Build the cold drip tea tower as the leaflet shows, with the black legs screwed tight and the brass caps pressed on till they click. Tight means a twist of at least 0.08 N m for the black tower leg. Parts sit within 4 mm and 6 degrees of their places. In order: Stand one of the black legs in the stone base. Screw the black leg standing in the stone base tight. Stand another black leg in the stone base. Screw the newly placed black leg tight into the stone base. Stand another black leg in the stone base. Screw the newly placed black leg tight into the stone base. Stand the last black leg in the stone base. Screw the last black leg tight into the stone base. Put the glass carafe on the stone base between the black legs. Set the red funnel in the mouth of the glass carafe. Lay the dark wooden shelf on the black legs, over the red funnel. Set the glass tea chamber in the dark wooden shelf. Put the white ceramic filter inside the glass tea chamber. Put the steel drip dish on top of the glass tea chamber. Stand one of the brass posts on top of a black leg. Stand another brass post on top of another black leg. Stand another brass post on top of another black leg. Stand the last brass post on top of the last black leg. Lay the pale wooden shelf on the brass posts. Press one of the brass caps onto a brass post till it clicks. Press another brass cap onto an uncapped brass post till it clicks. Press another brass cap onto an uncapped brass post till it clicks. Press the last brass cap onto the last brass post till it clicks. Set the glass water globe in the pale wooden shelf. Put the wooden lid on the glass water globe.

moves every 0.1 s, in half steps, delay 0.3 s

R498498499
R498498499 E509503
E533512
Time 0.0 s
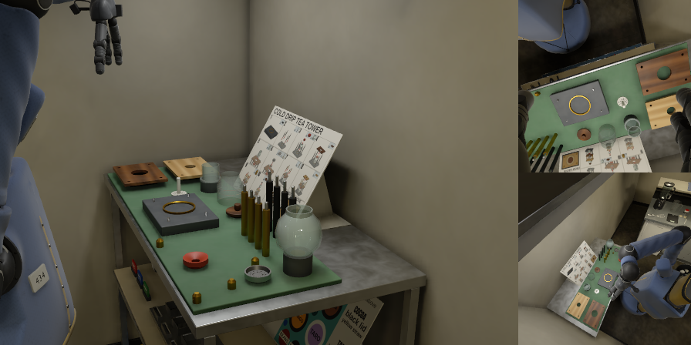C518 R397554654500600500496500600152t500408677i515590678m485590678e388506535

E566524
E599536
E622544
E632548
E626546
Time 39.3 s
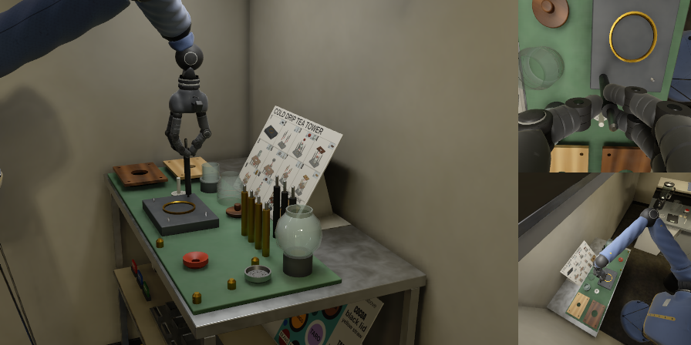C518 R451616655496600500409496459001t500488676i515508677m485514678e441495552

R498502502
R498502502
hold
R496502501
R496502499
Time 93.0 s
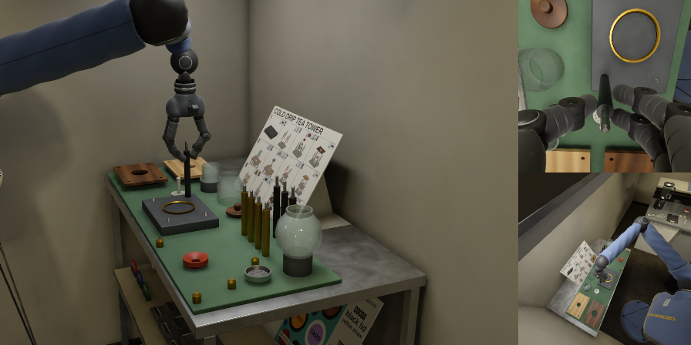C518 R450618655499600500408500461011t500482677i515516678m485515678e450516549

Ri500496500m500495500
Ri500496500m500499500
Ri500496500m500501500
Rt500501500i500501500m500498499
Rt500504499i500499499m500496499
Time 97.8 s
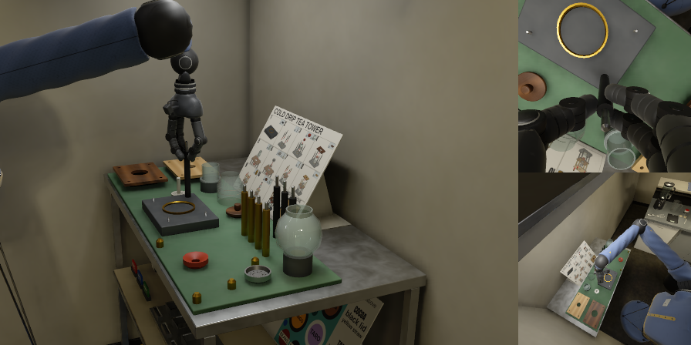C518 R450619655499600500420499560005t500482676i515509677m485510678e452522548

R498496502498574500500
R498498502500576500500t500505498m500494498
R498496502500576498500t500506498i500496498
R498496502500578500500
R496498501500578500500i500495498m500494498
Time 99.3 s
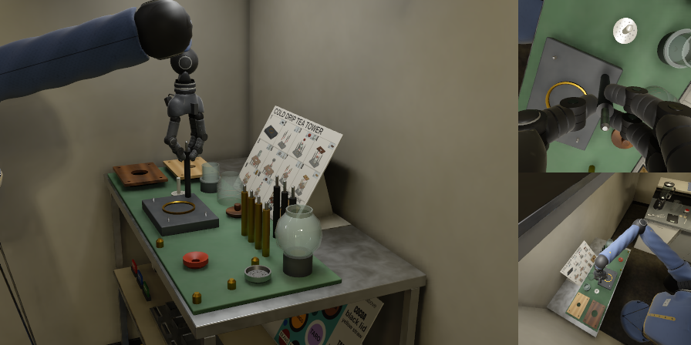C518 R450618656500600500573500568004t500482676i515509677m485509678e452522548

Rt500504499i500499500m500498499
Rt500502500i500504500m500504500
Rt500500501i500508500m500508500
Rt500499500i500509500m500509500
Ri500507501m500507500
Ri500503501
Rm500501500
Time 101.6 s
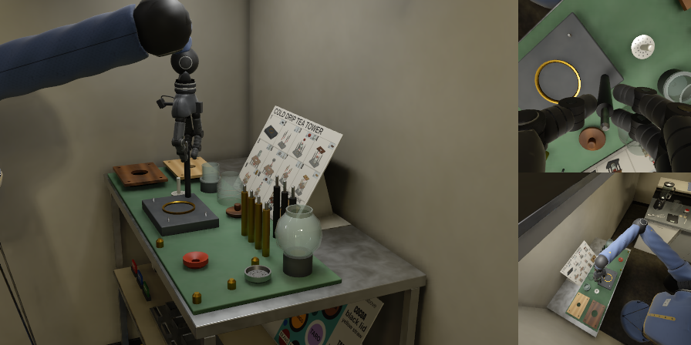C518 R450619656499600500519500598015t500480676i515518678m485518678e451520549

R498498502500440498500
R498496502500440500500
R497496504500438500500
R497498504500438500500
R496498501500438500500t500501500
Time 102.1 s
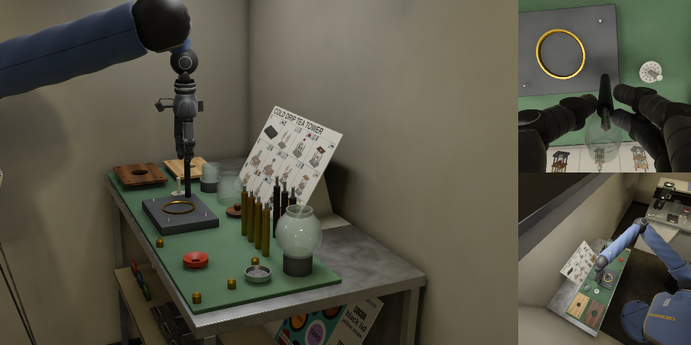C518 R450619655500600500462500593015t500481677i515518678m485518678e451518549

R498498502500440500500
R498498502500440500500t500501499
R498498502500438500500
R498496502500438500500
R498496502500438500500
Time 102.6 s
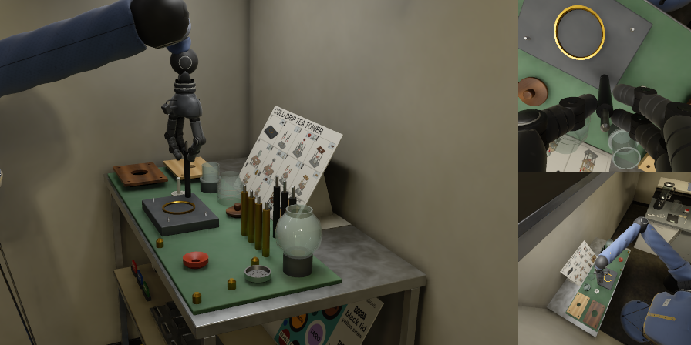C518 R450619655499600500418500557015t500481677i515518678m485518678e450516549

R498498502500440500500
R496498501500440500500
R496498501500438500500
R498498502502438500500t500501500
R498496502502440500500
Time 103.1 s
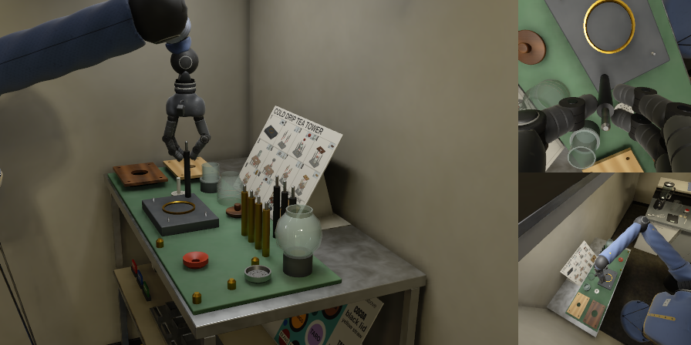C518 R450619655499600500400499502015t500481676i515518678m485518678e449514550

R496496501500440500500
R496498501500438498500
R498498502500448498500
R498498502500472500500
hold
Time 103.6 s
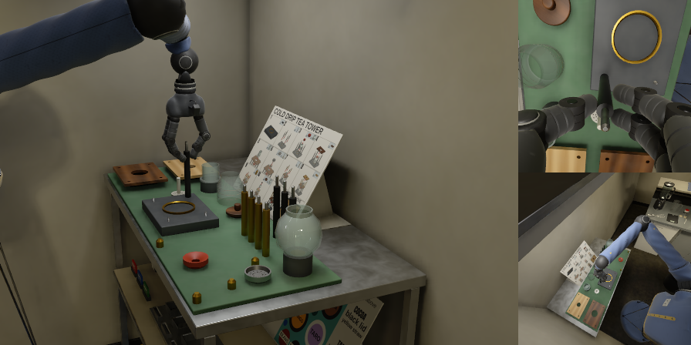C518 R450618655499600500416499446015t500480677i515518678m485518678e448511550

hold
Rt500502500
R498498500
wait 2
Ri500497500m500498500
Ri500494500m500495501
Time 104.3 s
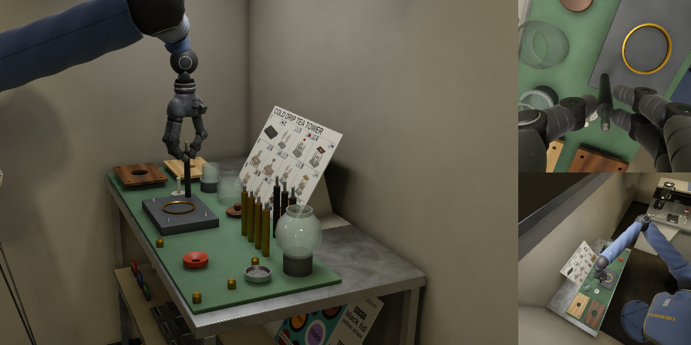C518 R450619655499600500427500432015t500481677i515518678m485518678e448511549

Rt500501500m500496501
Ri500494500m500495500
Ri500494500m500493500
Ri500494499m500494499
Rt500502499i500498499m500497499
Rt500505498i500498498m500498498
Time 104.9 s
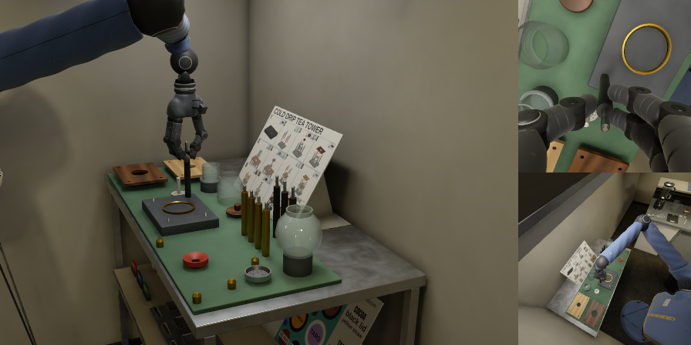C518 R450619655499600500427500432009t500481677i515511679m485512679e448511549

Rt500508497i500496498m500496498
Rt500510496i500494497m500494497
Rt500509497i500494498
hold
Rm500495498
hold
hold
hold
R498496502
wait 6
R498496502500512500500
R498496502500544500500
R498496502500570500500
R496496499500578500500
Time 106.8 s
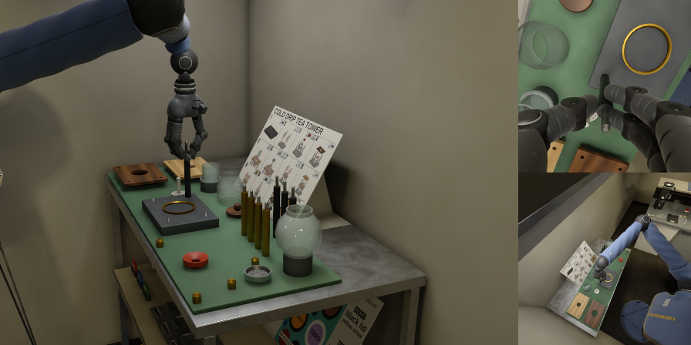C518 R450619655499600500424500434005t500482677i515509678m485510678e448511549

R496496501498578500500
R498496502498578500500
R498496502500580500500
R496496499500580500500
R496498501498578500500
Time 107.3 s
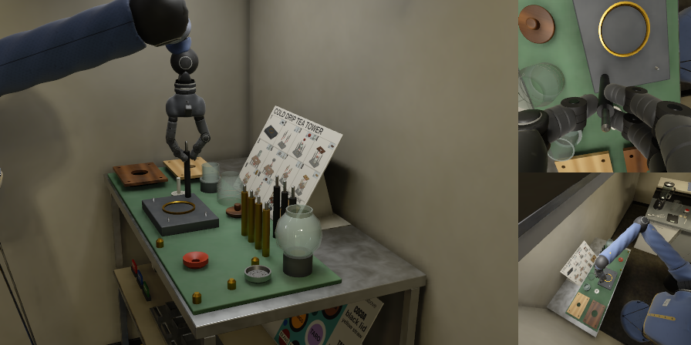C518 R450619655499600500400499499005t500482677i515509678m485510678e450517549

R496498501498578500500
R498496502500580500500
R498498502500580500500
R498498502500578500500
R497496504498578500500
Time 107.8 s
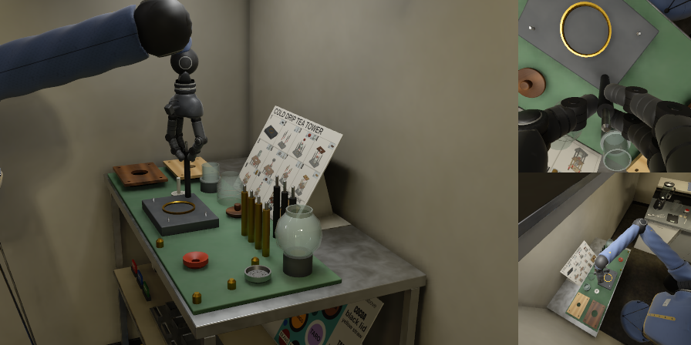C518 R450619655499600500426499567004t500483677i515509678m485510678e452522548

R496498501498580500500
R496498501500580500500
R498496502500578500500
R498498502500578500500
R497498504500578500500
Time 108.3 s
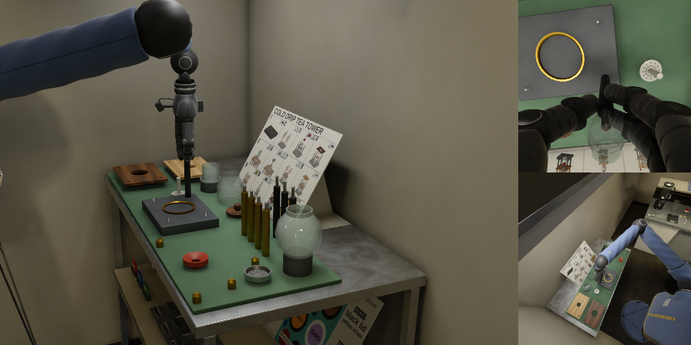C518 R450619655499600500492500600004t500483677i515509678m485510678e452522548

R498496502500580500500
R496498501498580500500
R496498501498568500500
R498496502500536500500
hold
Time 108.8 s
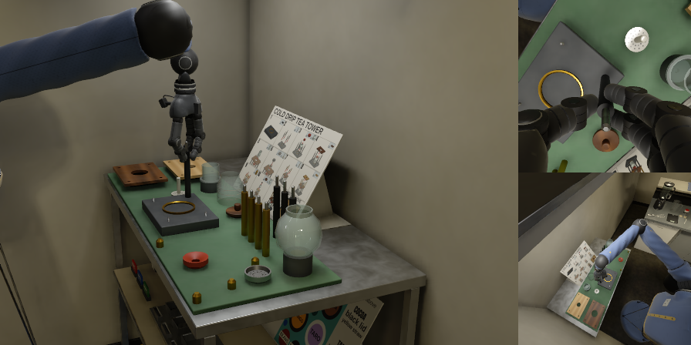C518 R450619655499600500562500579004t500483677i515509678m485510678e452522549

hold
R498498502500500500500t500507497i500496498m500496498
Rt500505498i500498499m500498499
Rt500502499i500504500m500503500
Rt500499499i500508500m500507500
Rt500498500i500509500m500507500
Ri500508501m500507501
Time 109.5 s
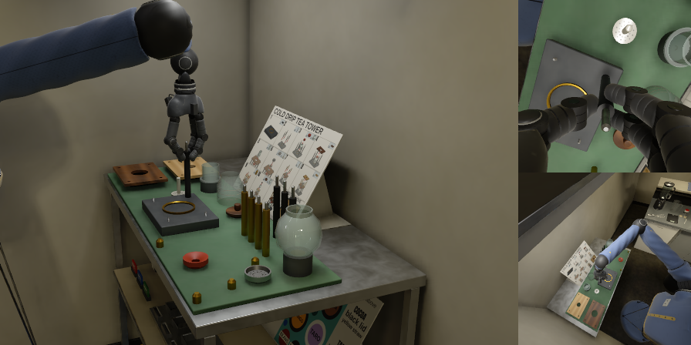C518 R450619655499600500574500568005t500482677i515509678m485511678e452522548

Ri500504500m500503500
Ri500501500m500501500
Ri500499500
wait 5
R498498502500490500500
R498498502500466500500
R498496502500448500500
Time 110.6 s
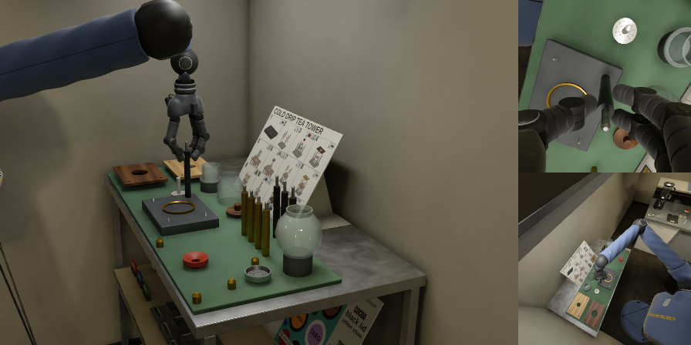C518 R450619655499600500573501568015t500480677i515518678m485518678e452522548

R498496502500440500500
R498498502500438500500
R498498502500438498500
R498498502500438498500
R498498502500440500500
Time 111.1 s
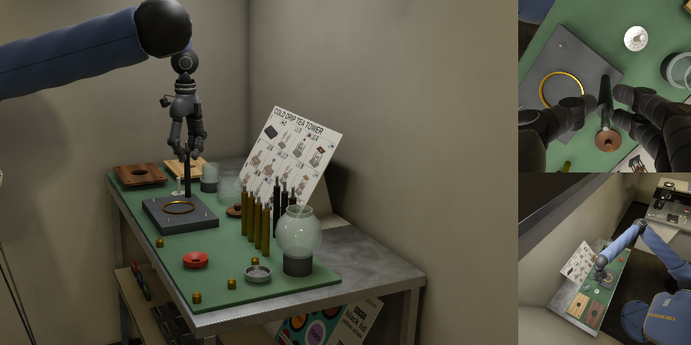C518 R450619656499600500541500591015t500480677i515518678m485518678e452521549

R498498502500440500500t500501500
R498498502500438500500
R498498502500438500500
R498496502500440500500
R498496502500440500500
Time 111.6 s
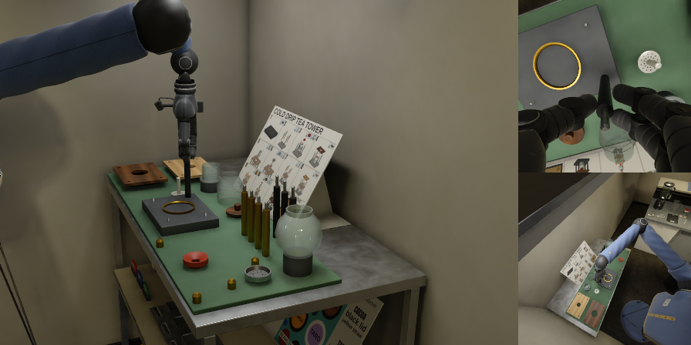C518 R450619656499600500484500599015t500480677i515518678m485518678e451519549

R497498504500438500500
R497498504500438500500
R498498502500440498500t500501499
R498496502500440498500
R498496502500438500500t500502499
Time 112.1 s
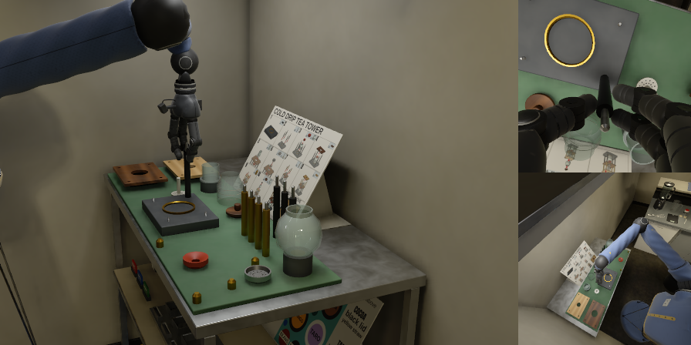C518 R450619656499600500432500574015t500480677i515518678m485518678e450517550

R498498502500438500500
R498498502500440500500
R498498502500440500500
R498498502500438500500
R496498499500438500500
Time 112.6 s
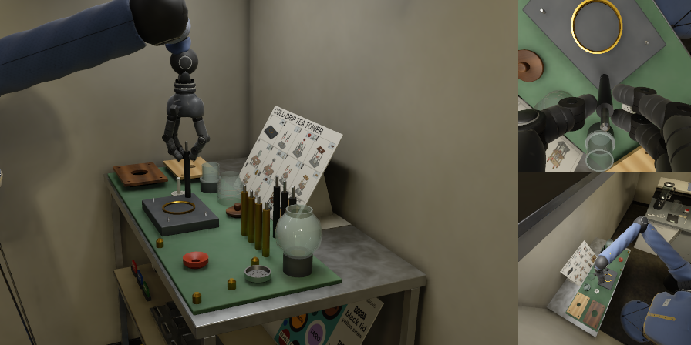C518 R450619655500600500403500525015t500481676i515518678m485518678e450515550

R496496499500440500500
R496496501500440500500
R495498503500438500500
R498498502500438500500
R498498502500448500500
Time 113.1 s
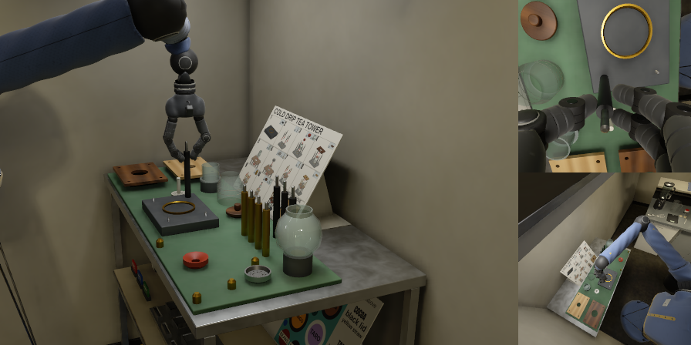C518 R450619655500600500405500468015t500481676i515518678m485518678e449512550

R496498501500472500500t500502500
hold
hold
hold
hold
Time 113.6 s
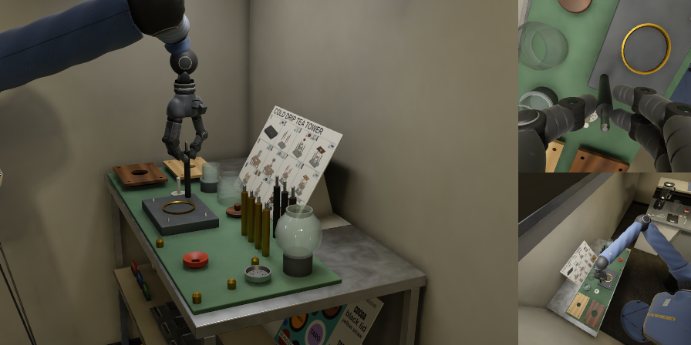C518 R450619655500600499427499432015t500480677i515518678m485518678e448511550

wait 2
Ri500495500m500496500
Rt500501499
R498498502t500501500i500495500m500496501
Ri500495500m500496500
Rt500501500i500495500m500495500
Ri500495500m500494500
Ri500499500m500495500
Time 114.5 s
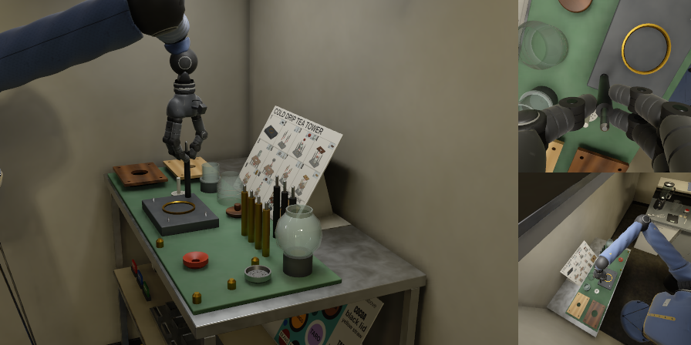C518 R450619655500600500427499432011t500480677i515513678m485515678e448511550

Rt500503499i500498499m500499499
Rt500506498i500496498m500498498
Rt500507497i500495498m500497498
hold
Ri500495498
Rt500506498
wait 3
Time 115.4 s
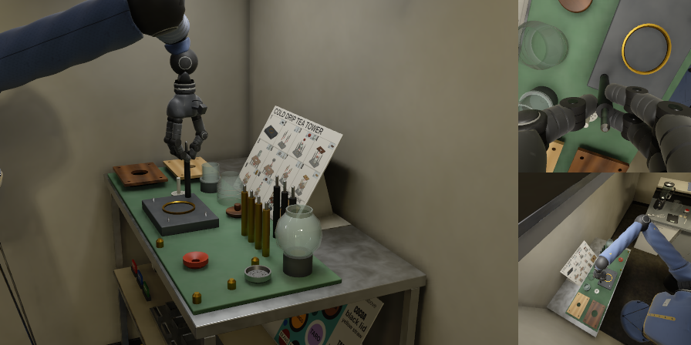C518 R450619655500600499427499432006t500481677i515510678m485510678e448511550

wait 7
R498496502500512500500
R498496502500544500500
R498496500500570500500
R498498500500578500500t500507498i500495498
R498498502500578498500i500494497m500496498
R498496502498578498500t500508497m500495498
R496496501498580500500
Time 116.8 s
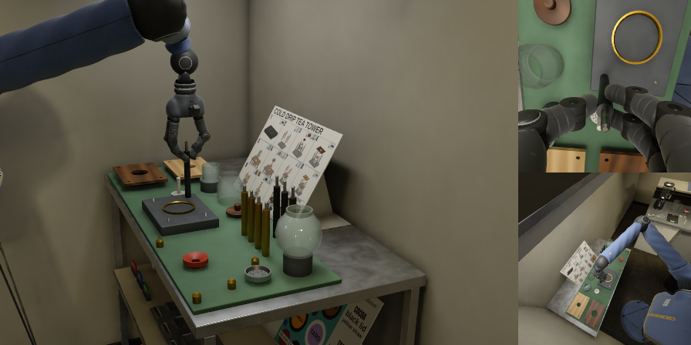C518 R450619655499600500405499470005t500482677i515509678m485510678e449515549

R498498502500580500500i500495498
R498498502500578500500
R496496501500578500500
R497496504500580500500i500498499m500492497
R498498502500580500500
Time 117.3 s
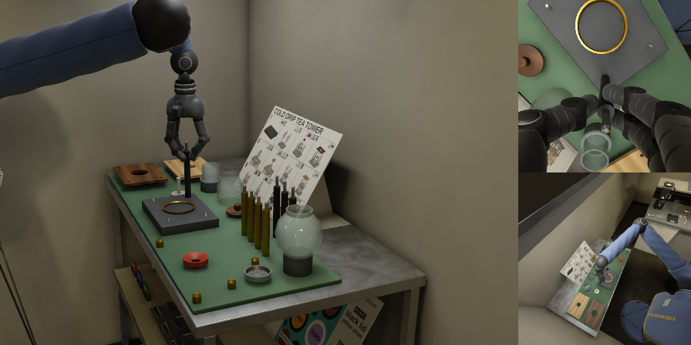C518 R450619655500600500409500542003t500483676i515506677m485511678e451520549

R496498501500580500500i500501501
R498496502498580500500
R498496502498580500500t500505498i500504502m500490496
R498498502500476500500i500505502
Ri500506502m500490496
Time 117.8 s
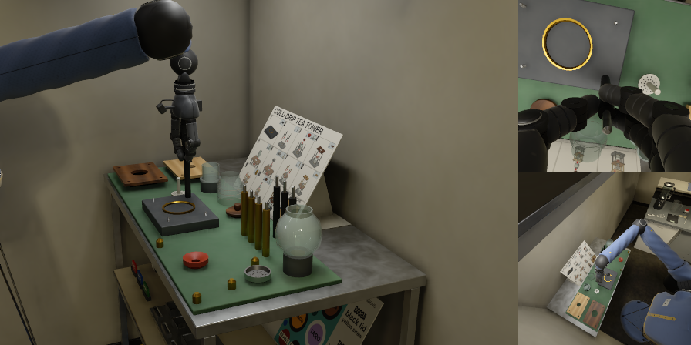C518 R450619655500600500463500593001t500484676i515502676m485513679e452522548

Rm500492497
hold
hold
Rt500503499i500501501m500495498
Rt500501500i500501500m500499500
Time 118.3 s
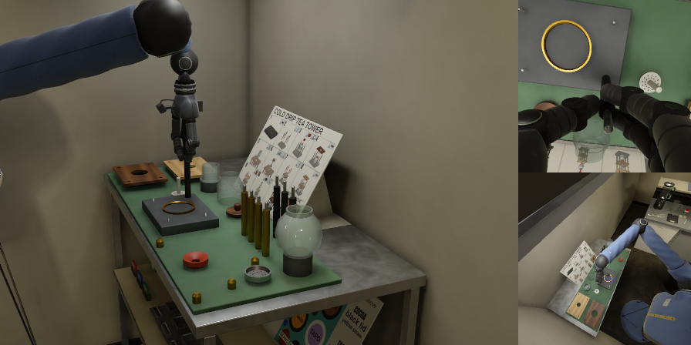C518 R450619655499600500453500588002t500484676i515504676m485512679e451521548

Rt500499500m500501500
Rt500497500i500503500m500503500
R498498502t500496500i500505501m500504500
Ri500505501
Rt500499500i500505501
Rt500503500i500505501
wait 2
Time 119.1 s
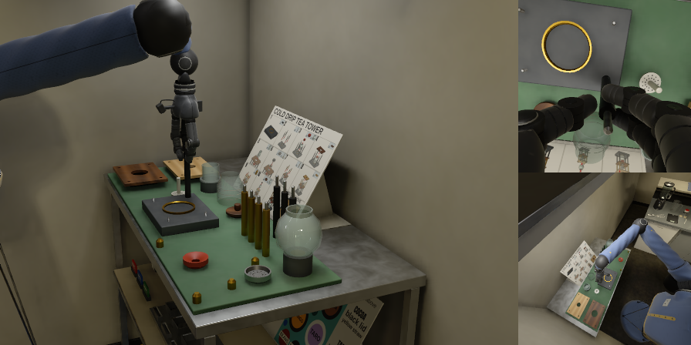C518 R450619655499600500453500588010t500480676i515507676m485517679e451521548

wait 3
Ri500499500
hold
Rt500501499
hold
Ri500499499
hold
Ri500498499
R498498502500490500500
R498498502500466500500
R497496504500446500500
R495496503500440500500
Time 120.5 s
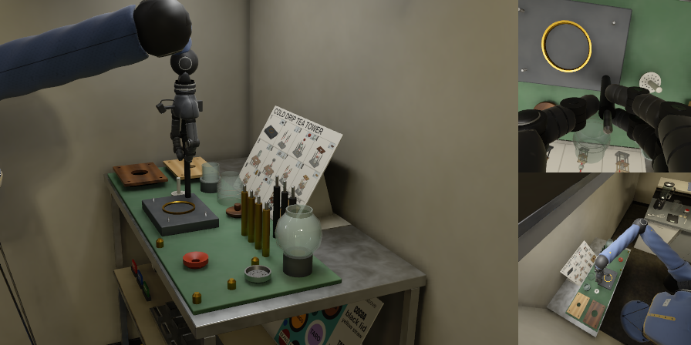C518 R450619655499600500451500587008t500483675i515510676m485517679e451521548

R495498503500440500500i500498500
R495498503500438500500
R495498503500448500500i500500501
R495498503500472500500i500501500
hold
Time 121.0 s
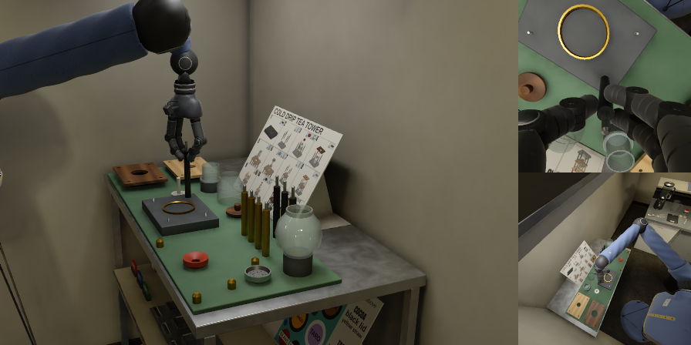C518 R449619655499600500413500549008t500482676i515508676m485517679e451519549

Rt500503500
hold
Rt500504499
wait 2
Rt500501500i500499502m500493499
Rt500499500
R497496504i500498501
Rt500502499i500501500m500499499
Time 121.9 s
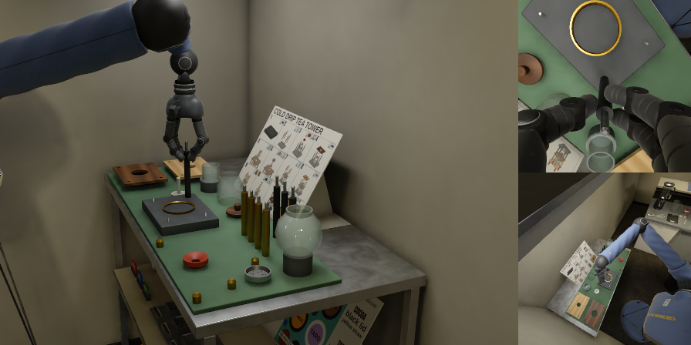C518 R449619655499600499407500537008t500481676i515509677m485516679e451519549

Rt500506498i500499499m500497498
R498498500t500509497i500497498m500495497
Rt500509497i500496498
hold
hold
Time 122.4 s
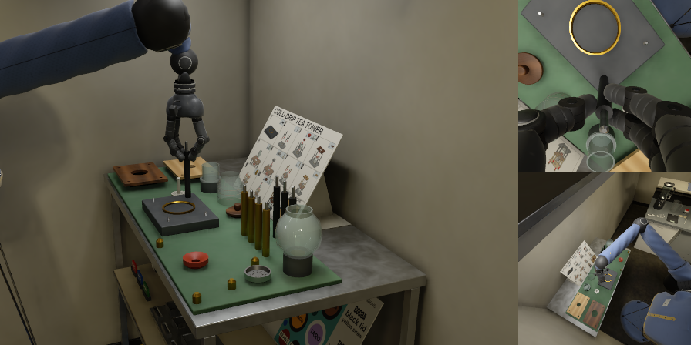C518 R449619655499600499407499538006t500481676i515508677m485512678e451519549

hold
hold
hold
R498496502
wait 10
R498498502500504498500
R498498502500512498500
R496496501500518500500
R496496501500520500500
R498498502500522500500
R498498502500522500500
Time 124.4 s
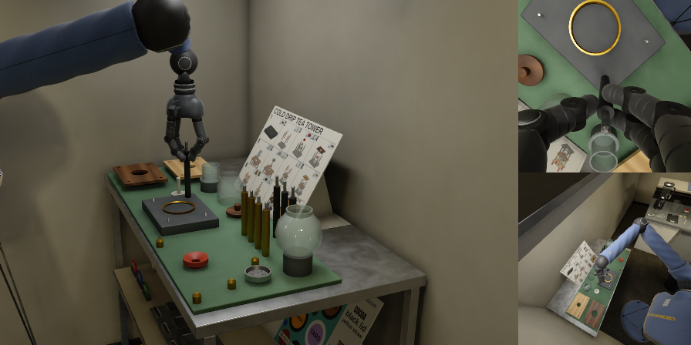C518 R450619655500600500410500543004t500483676i515506676m485513678e451519549

R496496501500522500500t500506498i500499500
R496498501500522500500t500504499i500501501m500496499
R498498500500522500500t500505498i500501500
R498498500498522500500i500501500m500494498
R498498502498520500500t500504498i500502500m500494498
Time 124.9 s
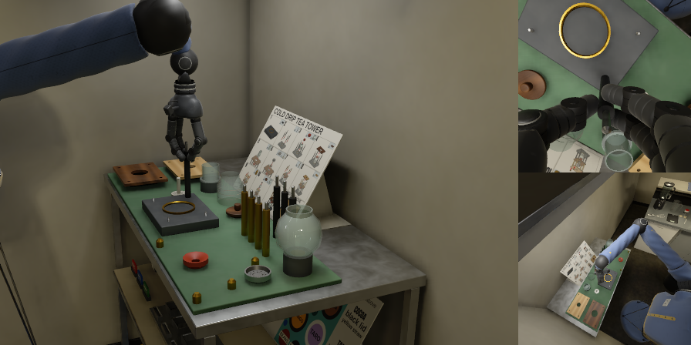C518 R450619655500600500420500560004t500483676i515505676m485513678e451521548

R498498502500520500500t500504499
R498498502500522500500
R498496502500522500500
R498498502500522500500
R496498501500522500500
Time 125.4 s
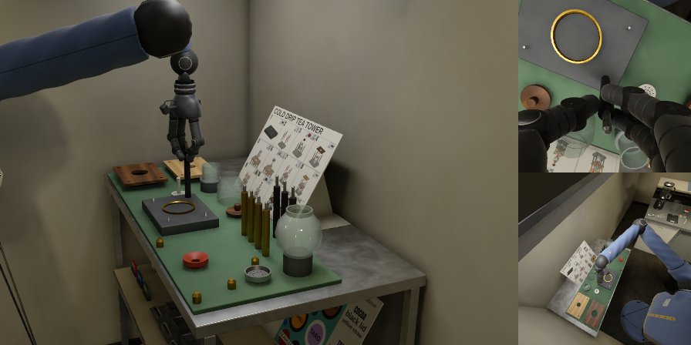C518 R450619655499600500434500575004t500483676i515506676m485514678e452522548

R496498501500522500500
R498498502500522500500
R498498502500520500500
R498498502498520500500
R498498502498522500500
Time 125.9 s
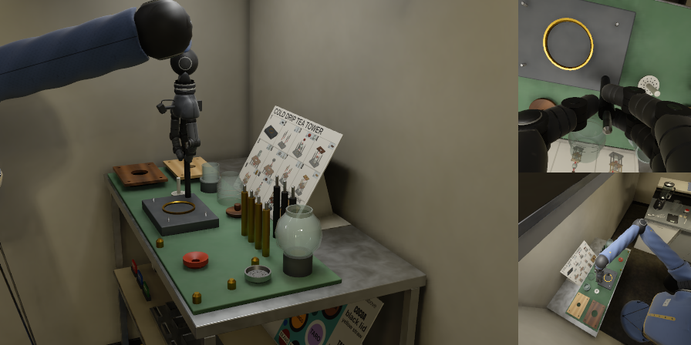C518 R450619655499600500451499587004t500484676i515506676m485514678e452523548

R498498502500522498500
R498498502500522498500
R498498502500522500500
R498498502500518500500t500503499i500502501m500492497
R498496502500510500500
